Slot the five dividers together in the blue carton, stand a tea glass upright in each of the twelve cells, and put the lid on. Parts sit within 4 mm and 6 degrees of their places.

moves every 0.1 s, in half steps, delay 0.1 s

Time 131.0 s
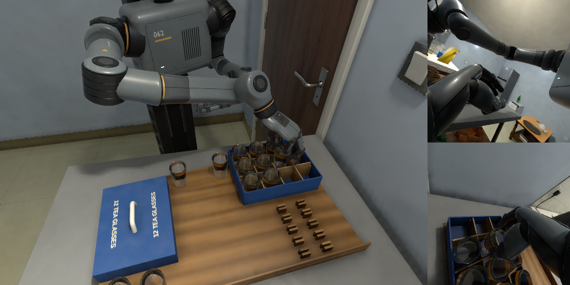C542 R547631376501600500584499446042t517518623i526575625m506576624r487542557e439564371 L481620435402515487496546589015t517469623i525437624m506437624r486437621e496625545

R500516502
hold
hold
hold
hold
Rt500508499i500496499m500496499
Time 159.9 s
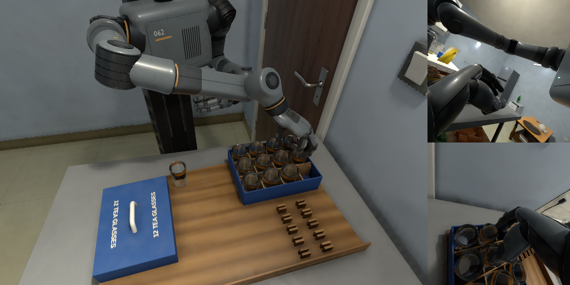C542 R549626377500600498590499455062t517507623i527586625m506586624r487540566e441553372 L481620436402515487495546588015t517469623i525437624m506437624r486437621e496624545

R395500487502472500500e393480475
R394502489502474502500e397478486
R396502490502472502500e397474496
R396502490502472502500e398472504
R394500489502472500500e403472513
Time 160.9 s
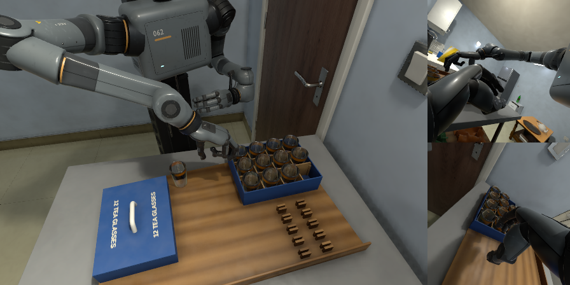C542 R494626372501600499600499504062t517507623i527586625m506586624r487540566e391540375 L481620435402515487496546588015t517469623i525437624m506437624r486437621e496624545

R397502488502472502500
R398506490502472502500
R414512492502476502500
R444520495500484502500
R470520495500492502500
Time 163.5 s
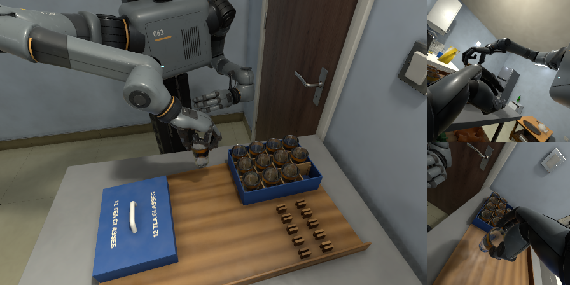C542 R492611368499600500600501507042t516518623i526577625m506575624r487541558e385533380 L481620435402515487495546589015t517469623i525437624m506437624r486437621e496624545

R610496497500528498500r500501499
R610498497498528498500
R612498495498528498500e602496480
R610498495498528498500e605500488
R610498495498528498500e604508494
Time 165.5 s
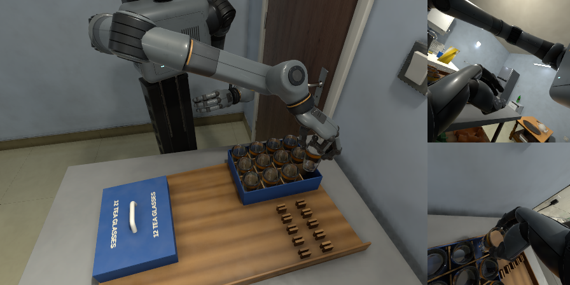C542 R564620364500600500584500446042t517518623i526577625m506575624r487542557e457544381 L481620436402515487496546588015t517469623i525437624m506437624r486437621e496624545

R498582500
R500566500
R500540500
R500516500
hold
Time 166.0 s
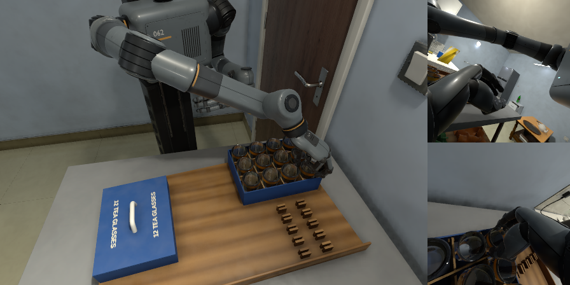C542 R564634364500600500584500446042t517518623i526577625m506575624r487542557e459553381 L481620435402515487496546589015t517469623i525437624m506437624r486437621e496624545

hold
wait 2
Rt501508499i500496499m500497499
Rt500500501i500499500m500499500
Rt500499500i500501500m500501500
Rt500499500i500502500m500502500
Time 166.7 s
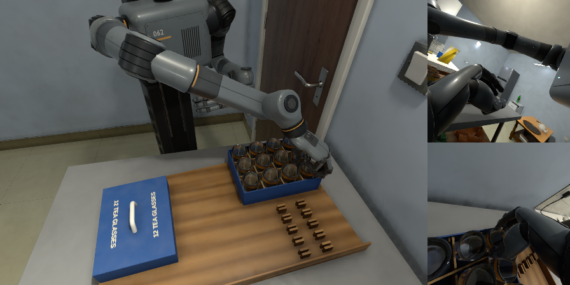C542 R564634364500600500584500446045t516516624i526578624m506576624r487542557e459553381 L481620435402515487496546588015t517469623i525437624m506437624r486437621e496624545

Rt500499499i500502500m500503500
Rt500498500i500503500m500503500
Rt500492500i501508500m500508500r500499504
Ri501506500r500499505
Rr500499505
Rr500499506
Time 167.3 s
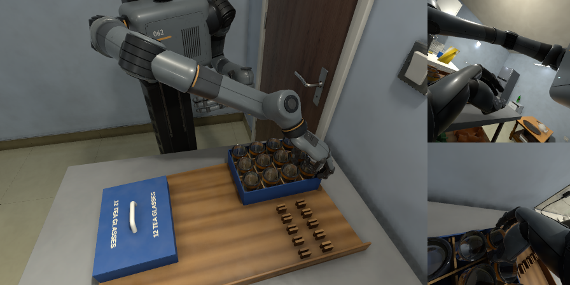C542 R564635364500600500584500446060t516509624i527585624m506585624r487541561e459553381 L481620435402515487496546588015t517469623i525437624m506437624r486437621e496624545

Rm500501500
hold
R500484500t501500500
R498456500r500500501e494470499
R477446494500496500500e472456487
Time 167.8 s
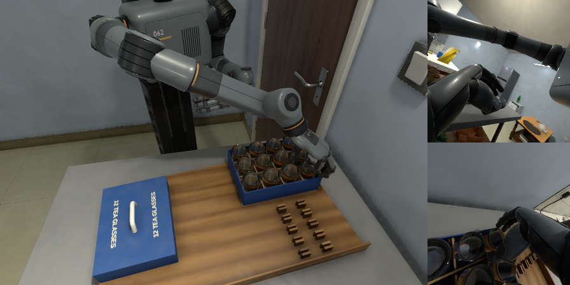C542 R564630364500600500584500446062t517508624i527585624m506586624r487540566e458550381 L481620435402515487496546589015t517469623i525437624m506437624r486437621e496624545

R436456484500490500500e434456467
R407474475500484500500e409462459
R394490469500480500500e400468464
R390500468502478500500e399474472
R391502471502478502500e400478480
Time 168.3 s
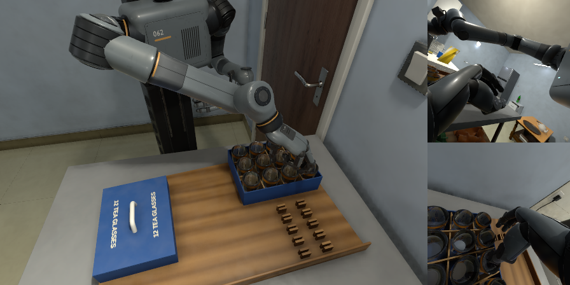C542 R543624359501600499590499457062t517508624i527585624m506586624r487540567e440542374 L481620435402515487496546589015t517469623i525437624m506437624r486437621e496624545

R393502473502480502500e405480489
R391502471502480500500e409478498
R390502468500480500500e412474506
R389500470500480502500
R389502470502480502500
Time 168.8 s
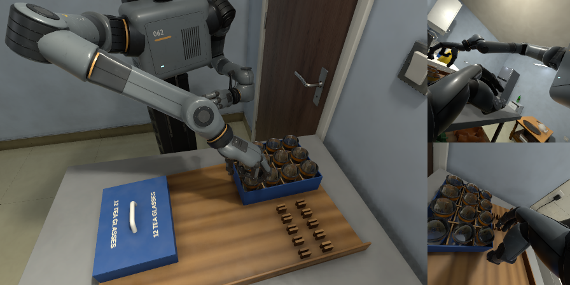C542 R513624351501600499597499476062t517508624i527585624m506586624r487540567e413535371 L481620435402515487496546589015t517469623i525437624m506437624r486437621e496624545

R392502469502478502500
R393502471500478502500
R391502473500480502500
R389502470502480502500
R392500469502478502500
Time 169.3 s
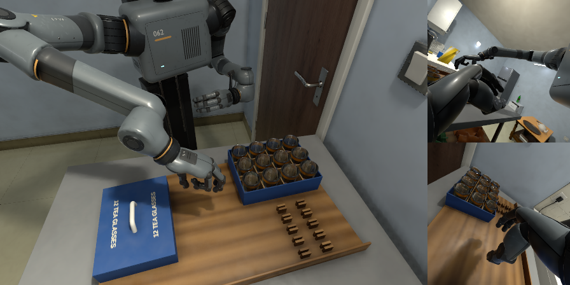C542 R480624342500600499600500497062t517508624i527585624m506586624r487540567e385538378 L481620435402515487496546589015t517469623i525437624m506437624r486437621e496624545

R391500471502478502500e443512529
R391502471502480500500e453506529
R392502469502480500500
R392504469500480502500
R407510473500482502500
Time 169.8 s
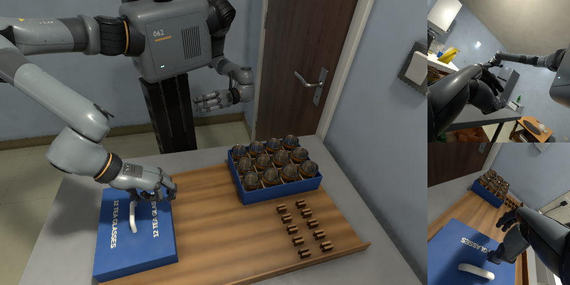C542 R451624335501600499599499517062t517508624i527585624m506586624r487540567e372541386 L481620435402515487496546588015t517469623i525437624m506437624r486437621e496624545

R434518481502486502500
R463518488502492502500
R486508496
hold
R500500500
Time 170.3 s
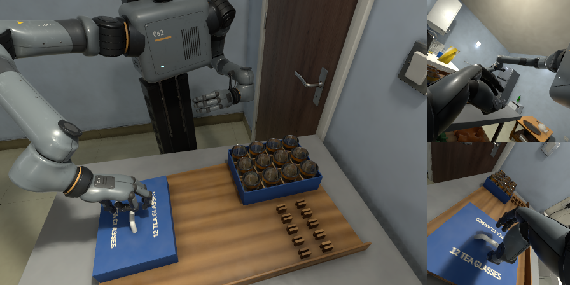C542 R441627332500600500597500523062t517508624i527585624m506586624r487540567e370542387 L481620435402515487496546589015t517469623i525437624m506437624r486437621e496624545

hold
hold
hold
hold
R500514498t500506500i499494500m500494500
R499530496t500512500i499488500m500489500
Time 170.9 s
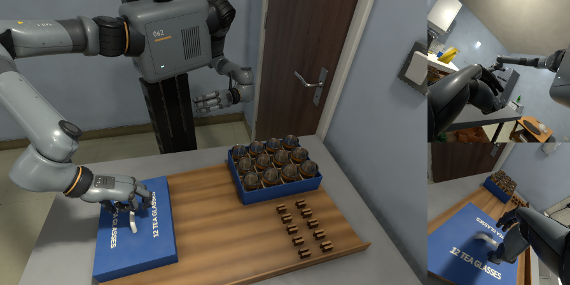C542 R441627332500600500597500523061t517508624i527585624m506586624r487540567e371542386 L481620435402515487496546589015t517469623i525437624m506437624r486437621e496624545

R498534498t500512500i499488500m500488500
R498528498t500511500i499488500m500488500
R500518500t500509500i499490500m500489500
R500508502t500509500i500495500m500495500
Rt500503500i500496500m500496500
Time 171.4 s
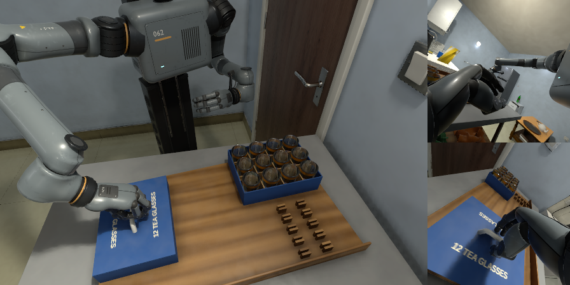C542 R441635331500600500597500523027t517524624i525567625m506568625r487540567e372544384 L481620435402515487496546589015t517469623i525437624m506437624r486437621e496624545

R500500500t500503500
Rt500502499i500497499m500497499
Rt500501500i500499500m500499500
Rt500502500i500498500m500498500
Rt500503500i500497500m500496500
Rt500504500i500496500m500495500
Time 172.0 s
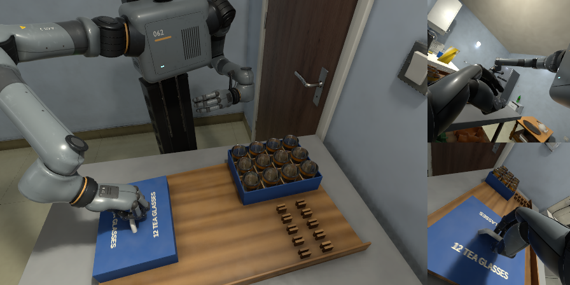C542 R441635331500600500597500523018t517529624i525563624m506564624r487540567e372544384 L481620435402515487496546589015t517469623i525437624m506437624r486437621e496624545

Rt500504500i500496500m500495500
Rt500504500i500496500m500496500
Rt500504500m500497500
Rt500502499i500499499m500499499
Rt501508497i500497499m500496498r500500498
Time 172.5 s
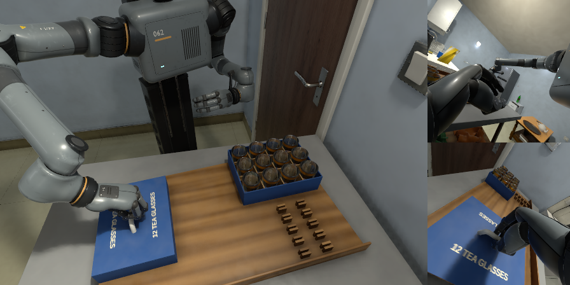C542 R441635331500600500597500523008t517534624i525559624m506559625r487540567e372544384 L481620435402515487496546588015t517469623i525437624m506437624r486437621e496624545

Rt501515495i499494498m500493497r500500497
Rt501516494i499492497m500492496
R500496500t501515495i499492497r500500497
R500478502m500492497r500500497
R500452502r500500497
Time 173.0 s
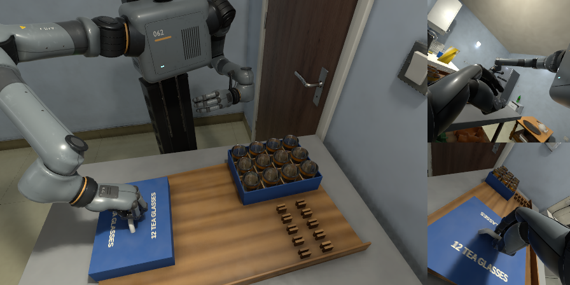C542 R441633331500600500597500523005t517536623i524558624m506557624r487540562e372544385 L481620435402515487496546589015t517469623i525437624m506437624r486437621e496624545

R500422500m500493497r500500497e487476518
R504402503
R521400509500508500500r500501497
R538412518500518500500
R559444525502528500500
